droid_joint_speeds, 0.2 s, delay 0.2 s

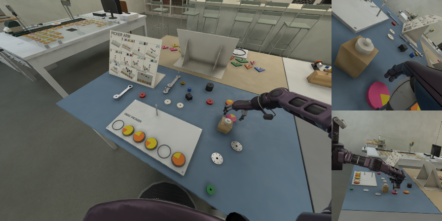R joints 91 54 -113 69 137 -52 -73, 544 -276 29, -1 0 -100, 39 92 0, 66, tips 12 0 104, 20 78 105, 5 79 105, -8 33 56, -18 33 50. Torso joints 636. Base. Camera 126 11 512, 62 12 -78, 19 -98 0

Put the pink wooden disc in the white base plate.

[-0.03, -0.01, 0.01, -0.01, 0.00, 0.01, -0.02, 0.39, -0.002, 0.020, 0.000, 0.000, -0.021, 0.000, 0.000, -0.021, 0.000, 0.000, 0.000, 0.000, 0.000, 0.000, 0.000, 0.000, 0.000, 0.000, 0.00]
